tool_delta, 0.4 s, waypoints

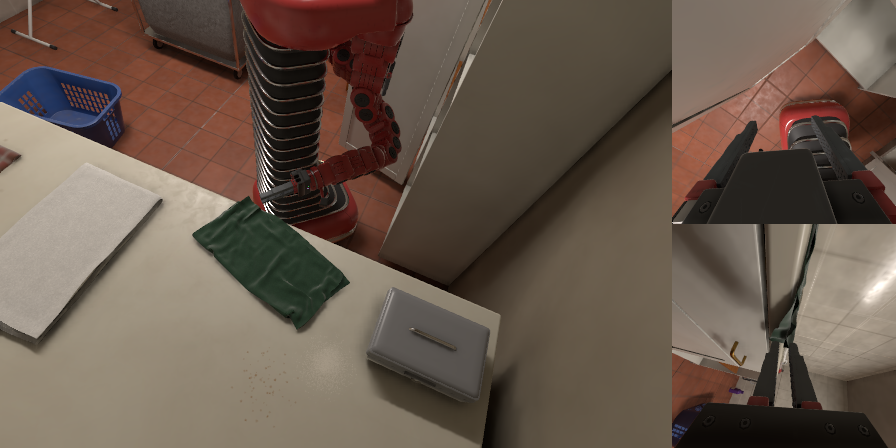R -105 847 602, -89 11 -44, -4 -99 -16, 14. L 335 1053 1437, 0 100 0, 38 0 -92, 80. Camera 1750, 10 84 53, 99 -12 0

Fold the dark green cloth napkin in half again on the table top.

R499506498502499501500 L500500500500500500500
